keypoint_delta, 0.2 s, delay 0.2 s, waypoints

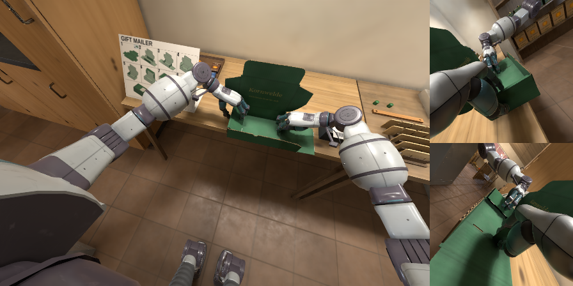R 330 634 466, -27 90 34, -90 -36 23, 0, tips 18 51 150, 35 66 155, 5 68 155. L 96 605 515, 26 96 -7, -93 27 26, 42, tips 22 -31 153, 30 -93 155, 6 -93 154. Base. Head 18 59. Camera 1437, 0 86 51, 100 0 0

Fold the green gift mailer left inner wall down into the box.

R499514501502501497494498499t506520493i494481492m501490496 L518508501470498508458518512t498495499i500504499m500502500 B500500500
